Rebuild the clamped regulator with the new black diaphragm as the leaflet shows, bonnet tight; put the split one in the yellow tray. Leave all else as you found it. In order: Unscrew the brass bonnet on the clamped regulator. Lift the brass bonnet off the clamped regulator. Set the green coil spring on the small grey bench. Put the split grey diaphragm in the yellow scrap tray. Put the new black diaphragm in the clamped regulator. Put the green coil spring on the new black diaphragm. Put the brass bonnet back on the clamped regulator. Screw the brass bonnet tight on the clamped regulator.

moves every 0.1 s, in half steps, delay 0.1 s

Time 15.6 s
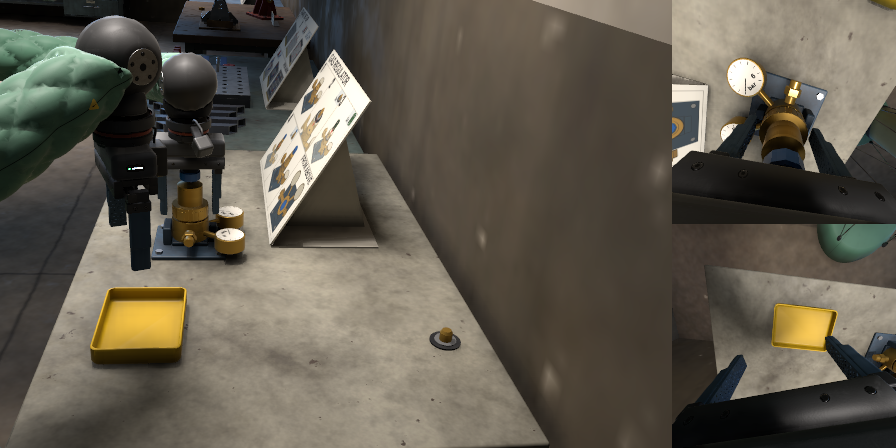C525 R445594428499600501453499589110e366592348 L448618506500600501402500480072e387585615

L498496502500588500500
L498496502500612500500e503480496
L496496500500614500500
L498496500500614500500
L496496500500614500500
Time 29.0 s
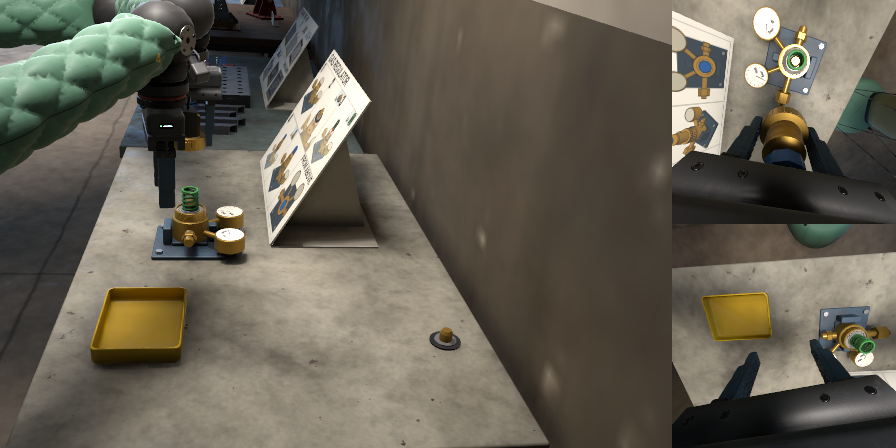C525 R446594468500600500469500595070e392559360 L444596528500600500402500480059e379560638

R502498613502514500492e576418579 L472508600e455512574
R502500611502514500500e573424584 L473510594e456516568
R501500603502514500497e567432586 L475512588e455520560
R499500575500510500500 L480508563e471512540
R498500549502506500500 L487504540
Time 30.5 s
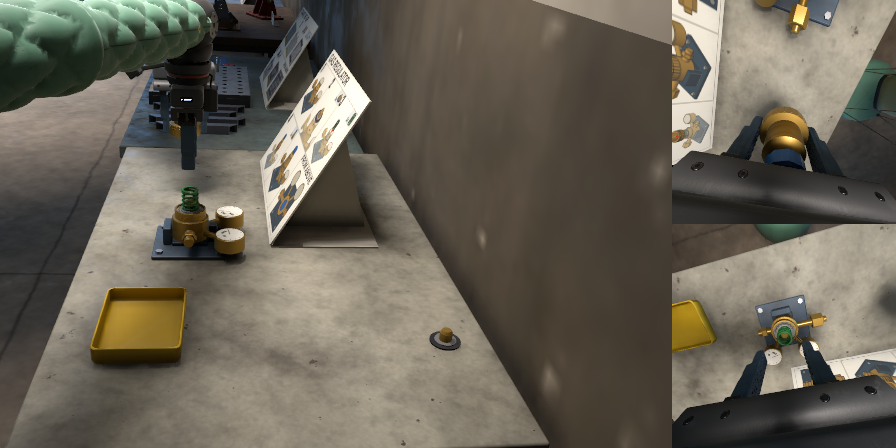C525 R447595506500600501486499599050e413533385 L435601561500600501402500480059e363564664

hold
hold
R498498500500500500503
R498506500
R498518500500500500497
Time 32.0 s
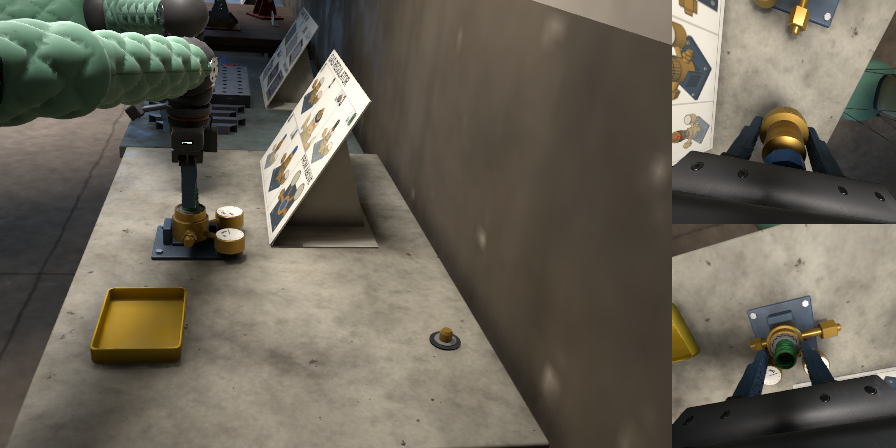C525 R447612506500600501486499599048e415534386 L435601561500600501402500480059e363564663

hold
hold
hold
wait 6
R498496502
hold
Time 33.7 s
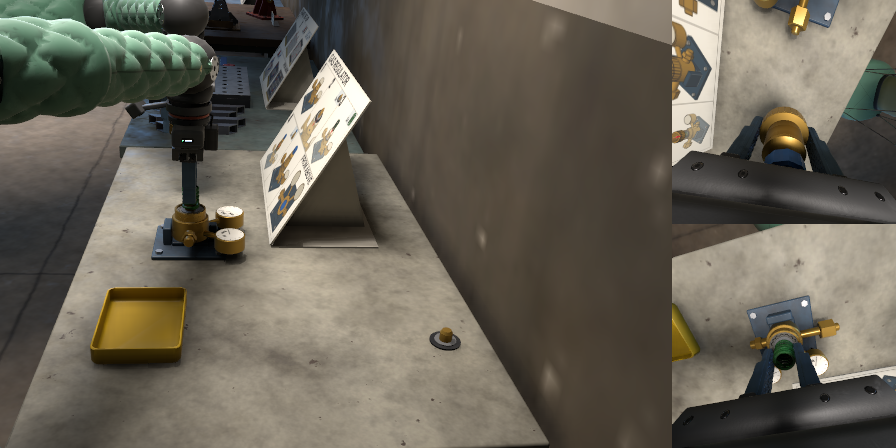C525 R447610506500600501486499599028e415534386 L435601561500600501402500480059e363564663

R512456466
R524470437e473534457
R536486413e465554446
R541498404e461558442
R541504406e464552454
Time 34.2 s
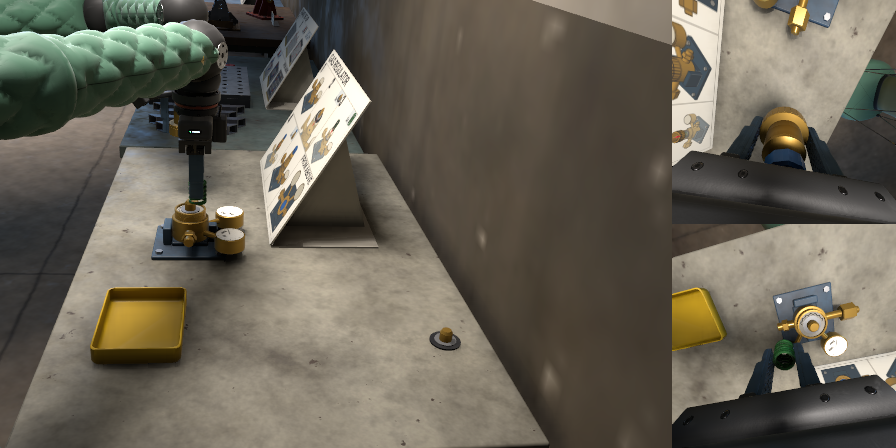C525 R454603491499600502486498599028e407540376 L435601561500600501402500480059e363564663

R536524415e469554462
R528550430
R513576460
R504586485
R500578498
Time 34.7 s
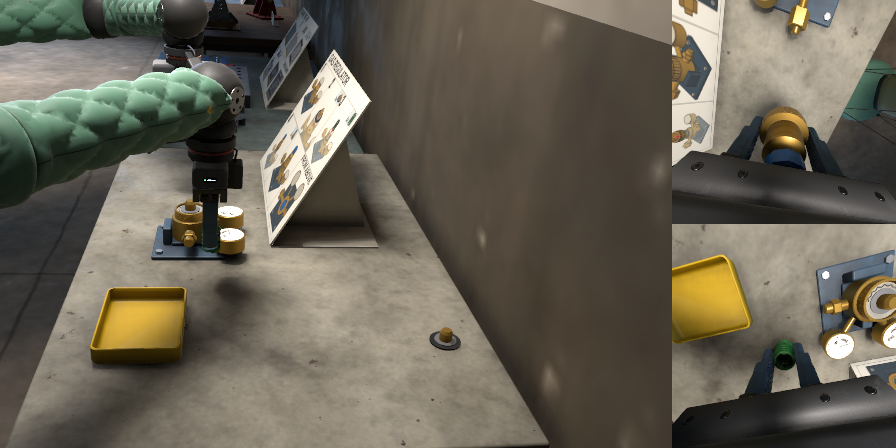C525 R461616474499600501486499599028e398554365 L435601561500600501402500480059e363564664

R498556500
R496534500
R496520500
R496508502
hold
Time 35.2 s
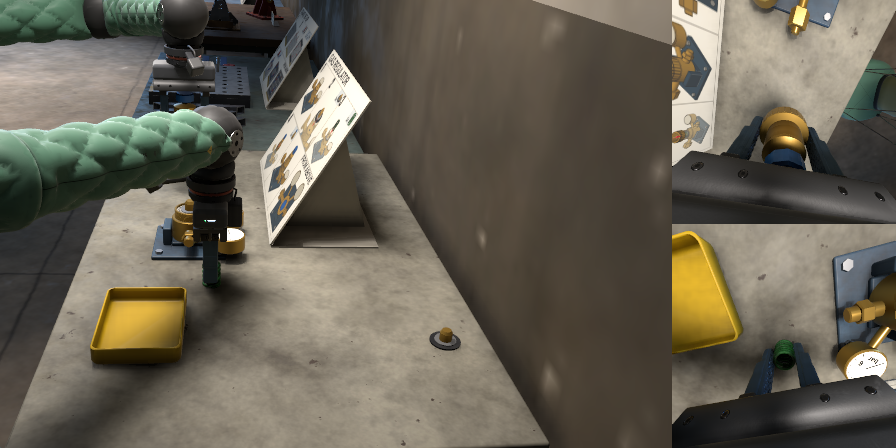C525 R462629474500600501486499599028e399556365 L435601561500600501402500480059e363564664

hold
hold
R498498500500500500516
hold
hold
R496496500
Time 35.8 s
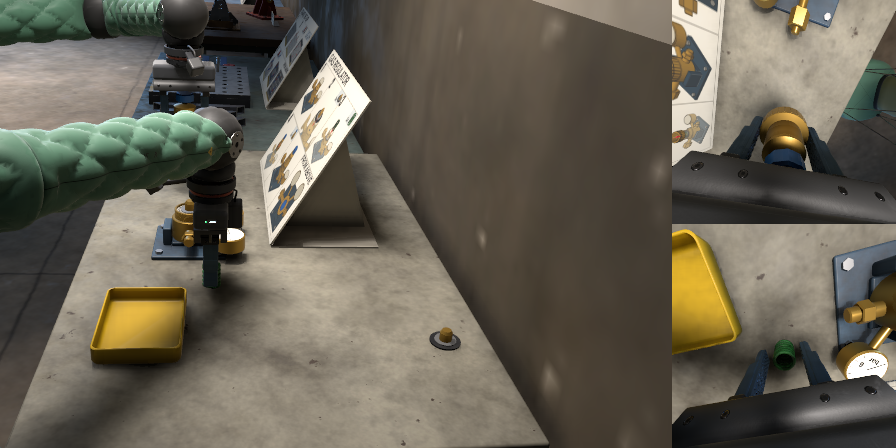C525 R462629474500600501486499599044e399556366 L435601561500600501402500480059e363564664

R496488500
R496472500
R496448500
R496426502
R490416517500500500503
R478420547
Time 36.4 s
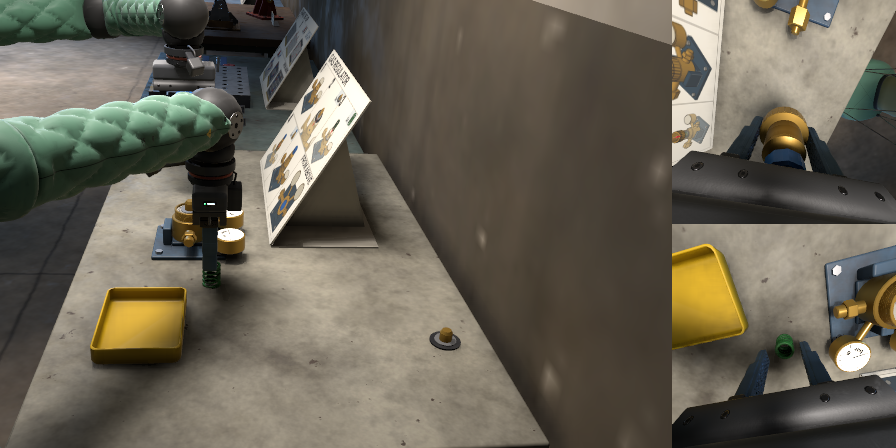C525 R461620474500600501486499599044e398555365 L435601561500600501402500480059e363564664

R465446575500500500495
R455472592
R453492596500500500490e555438568
R453496596e555442572
R460506582e551456570
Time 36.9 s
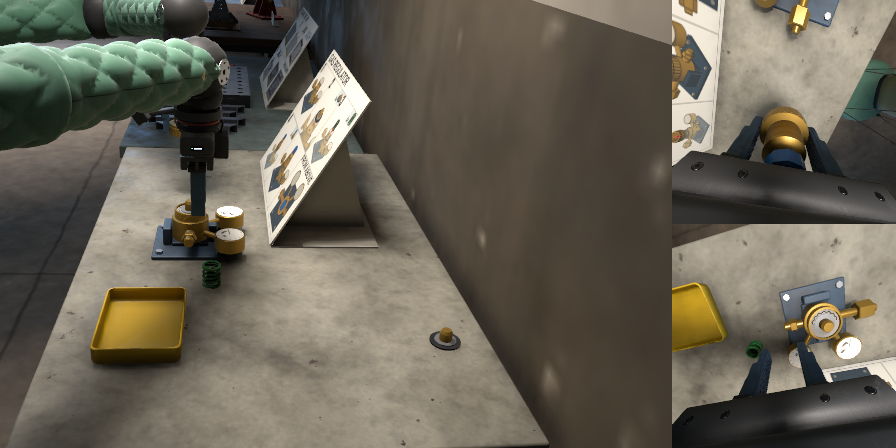C525 R454609490500600501486499599037e407539376 L435601561500600501402500480059e363564664

R471516560
R484528534502502500497
R492528515
R495524505
hold
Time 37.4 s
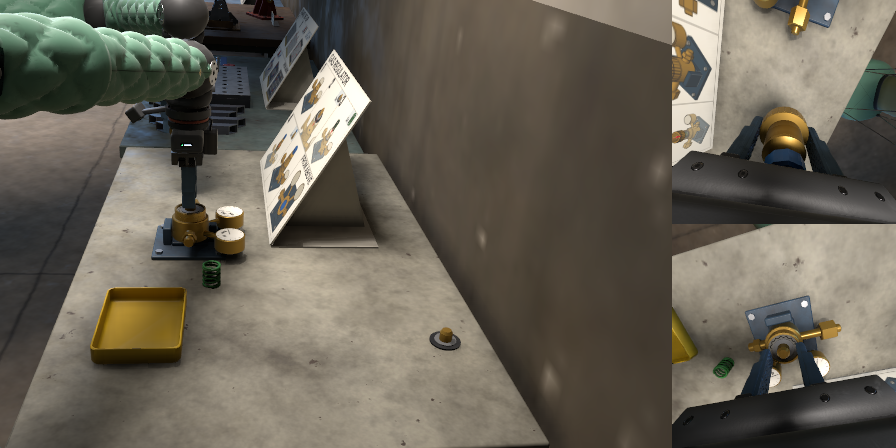C525 R447614506500600501487499599034e415533387 L435601561500600501402500480059e363564663

hold
R498496500
hold
R498496500500500500466
hold
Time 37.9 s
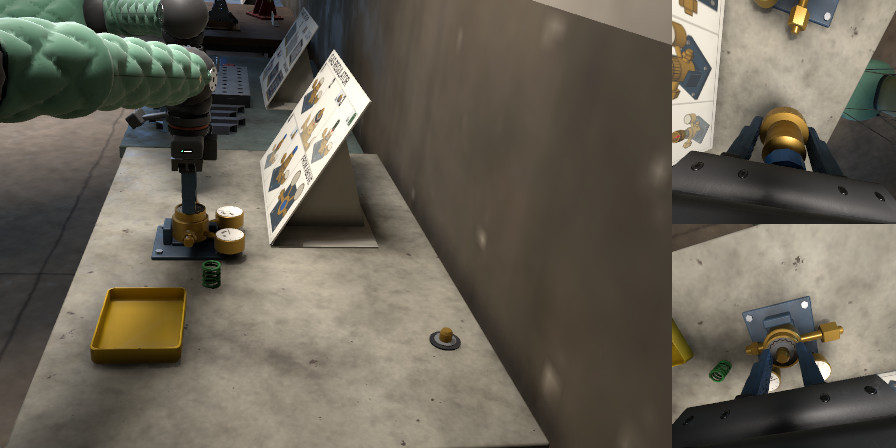C525 R447616507500600502487499599034e416533387 L435601561500600501402500480059e363564663

hold
hold
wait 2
R496488500
R496472500
R496464484
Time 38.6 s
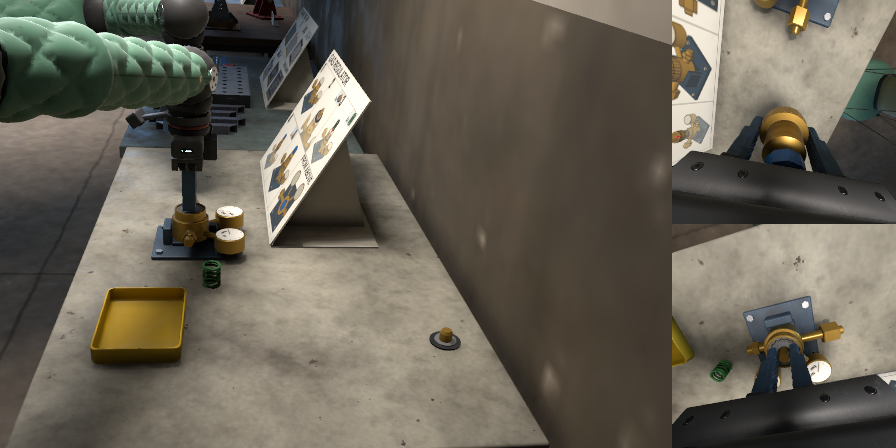C525 R447615506500600501487499599017e415533387 L435601561500600501402500480059e363564663

R496470454e475528461
R496484420e458554437
R495494398e444574422
R495500392e438586423
R490500390
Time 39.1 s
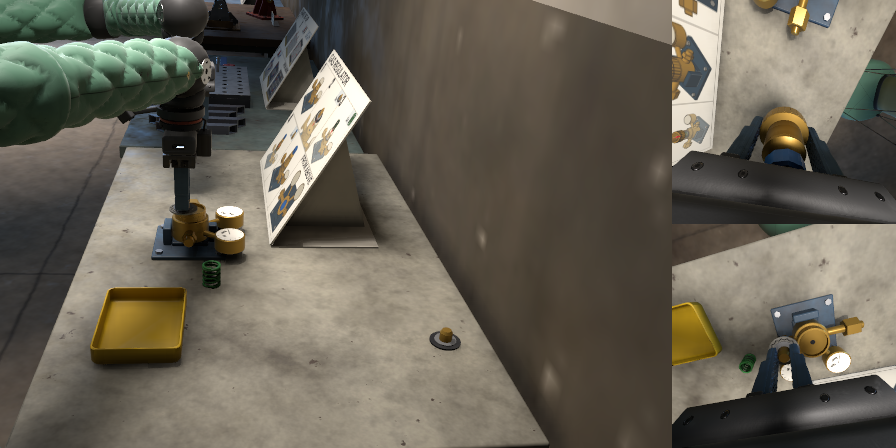C525 R447610495500600502486498599017e405543373 L435601561500600501402500480059e363564663

R490502390
R493508394
R495514392
R495518392
R495524396e426596469
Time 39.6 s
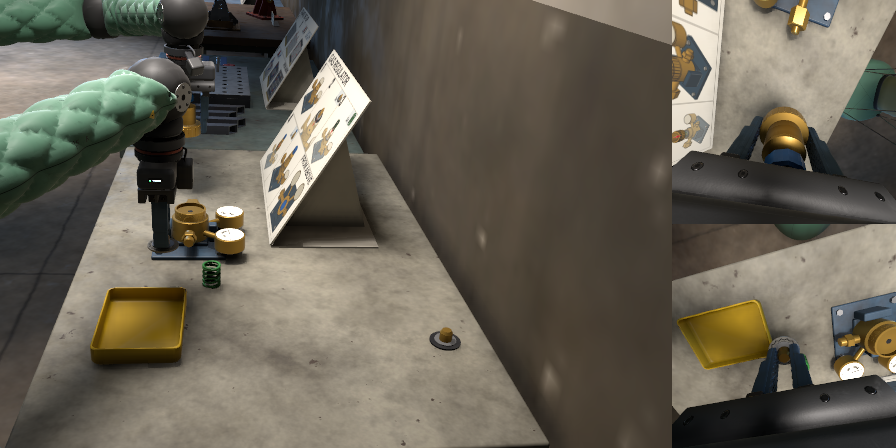C525 R445612463500600502486498599017e383573354 L435601561500600501402500480059e363564664

R498526403
R499522424
R499518446
R499508472
R499500490
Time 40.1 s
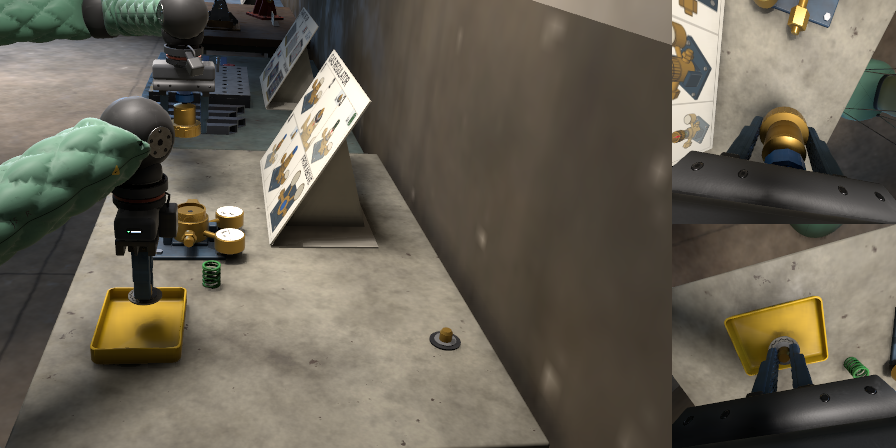C525 R445619441500600502486498599017e366595348 L435601561500600501402500480059e363564664

hold
hold
hold
R498510500
R500526500
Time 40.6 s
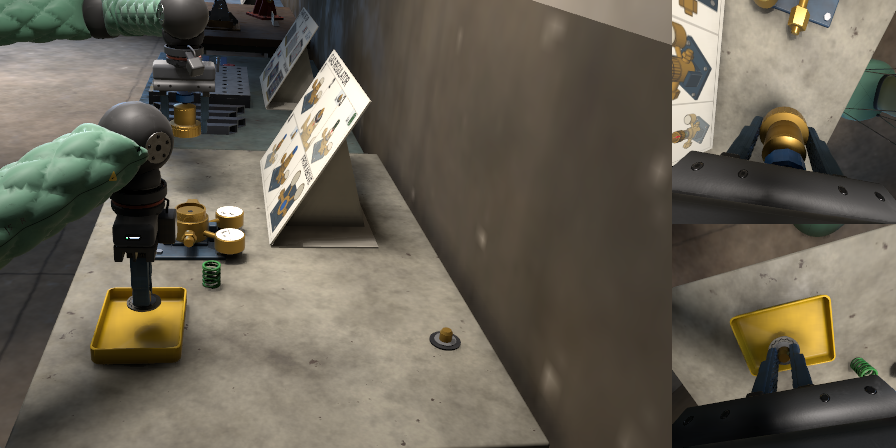C525 R445620439500600502487498599017e365596348 L435601561500600501402500480059e363564664

R500536500
R502536500
R500530500
R498520500500500498517
R496508500
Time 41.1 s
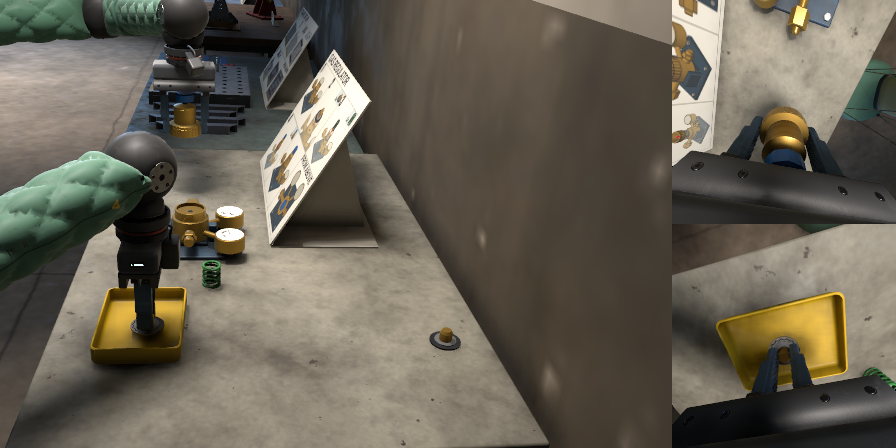C525 R446628439500600501487499599017e363598348 L435601561500600501402500480059e363564664

hold
R498496500
hold
hold
hold
R496480500e512480501
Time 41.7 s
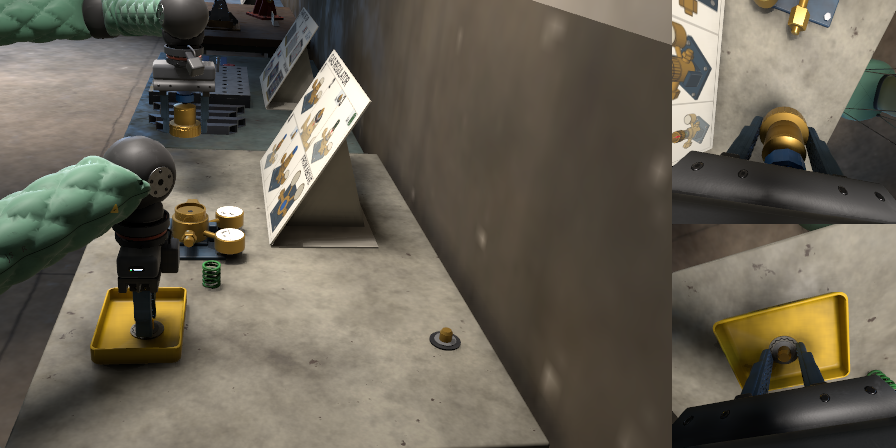C525 R446630439500600501486499599034e363598348 L435601561500600501402500480059e363564664

R500464502
R523452505
R551450506500500500504
R577468507
R594486507
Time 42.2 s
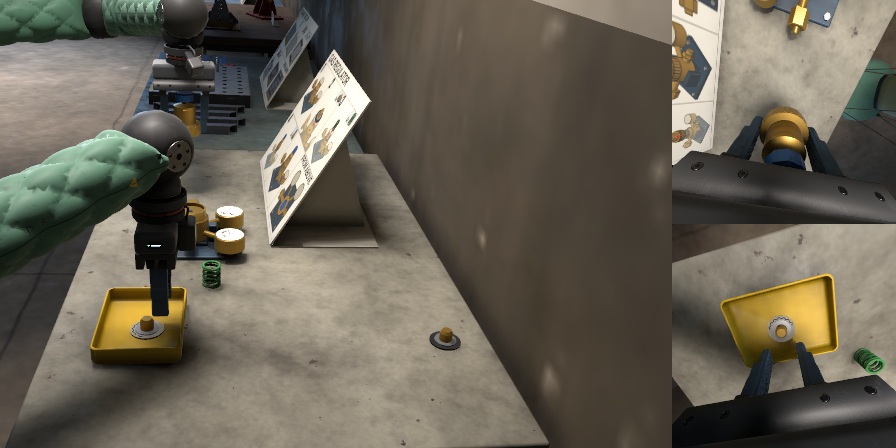C525 R454621440500600501486499599034e368592349 L435601561500600501402500480059e363564664

R600496508
R602496508
R604496509
R608496509
R608498509e580398559
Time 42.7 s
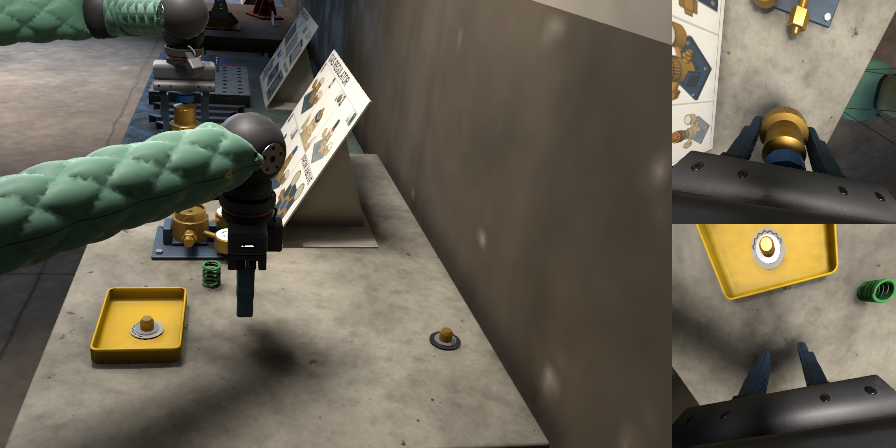C525 R481621442499600501486499599038e386570356 L435601561500600501402500480059e363564664

R606498507e579408567
R606498507e580420573
R603496505500498498500e578428579
R606496507e581440587
R606496507500500498504e580444595
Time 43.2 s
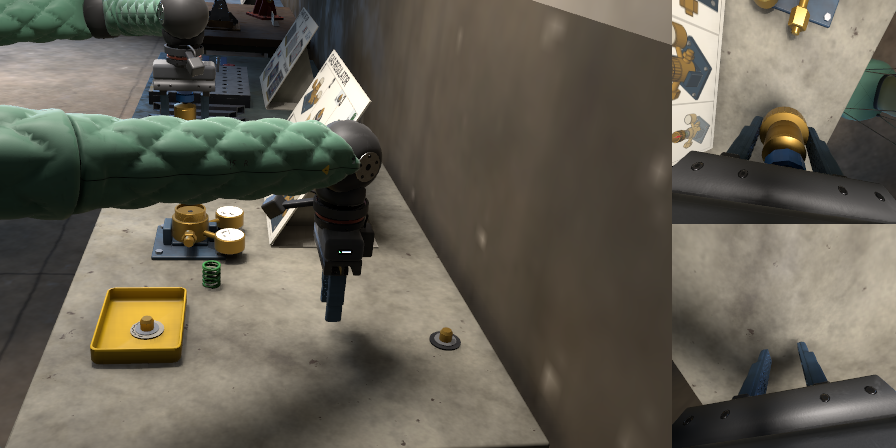C525 R507621443499600501486499599038e404548371 L435601561500600501402500480059e363564664

R610498507e584440610
R610496507e585448620
R606496509e581472621
R592498509e575486618
R567498508e561496599
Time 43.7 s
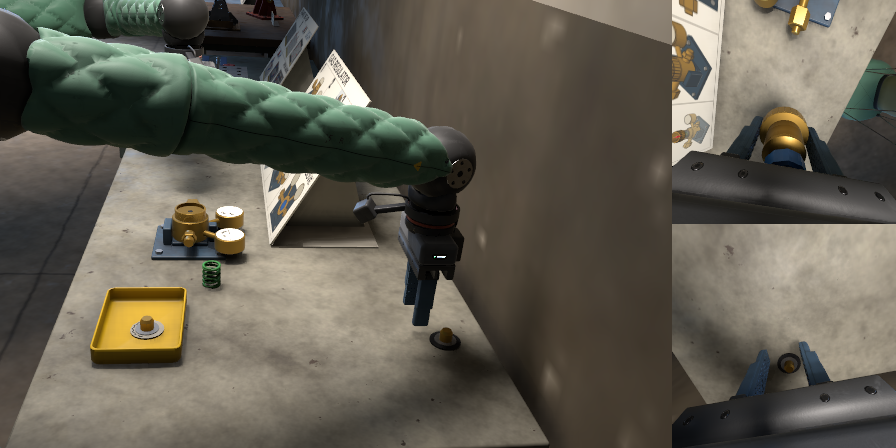C525 R539621445499600501486498599042e423535395 L435601561500600501402500480059e363564664

R543496505
R520496502500500498503
R508498499
R502496502500500498497
R498496502
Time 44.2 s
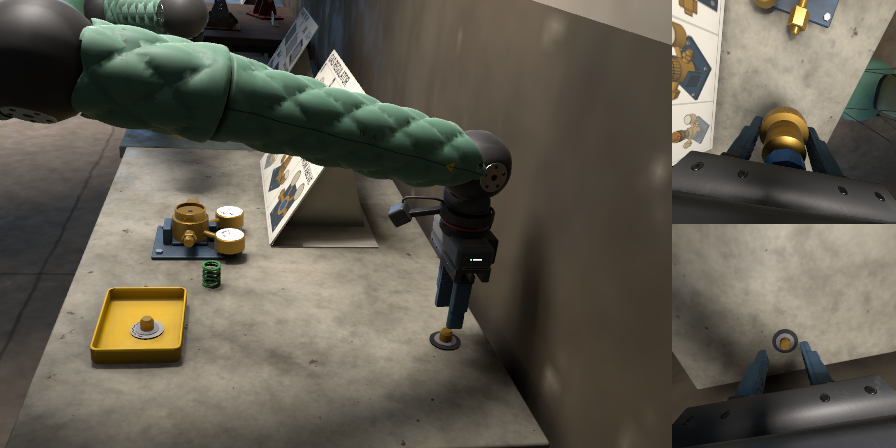C525 R548622446500600501486499599045e430534408 L435601561500600501402500480059e363564664

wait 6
R496494500
hold
R496494499
hold
hold
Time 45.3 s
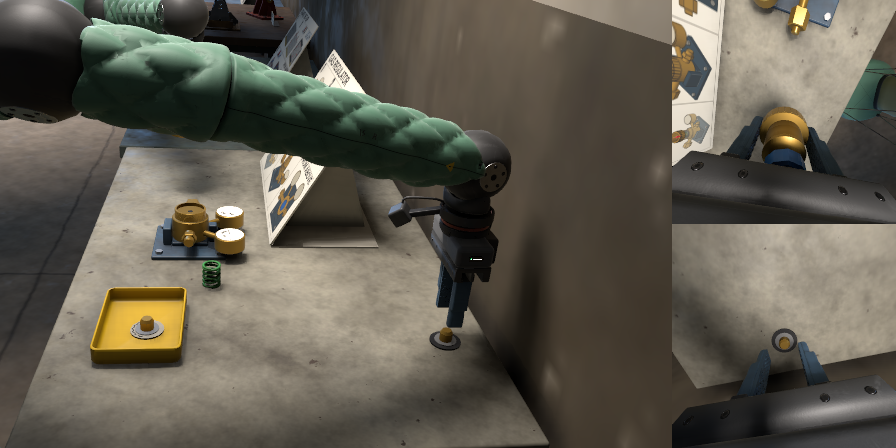C525 R548622446500600501486499599040e430534408 L435601561500600501402500480059e363564664

R496504502500500500503
R496514502500500500496
R496526502e523514536
R498532502500500500494e523510541
R498526502e523514537
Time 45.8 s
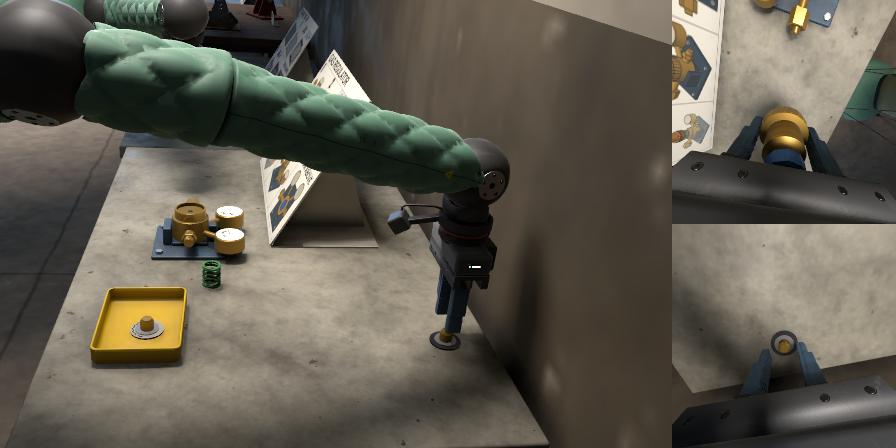C525 R548626446500600501486499599036e431534409 L435601561500600501402500480059e363564664

R498518498
hold
hold
R496494500
R496494500500500500466
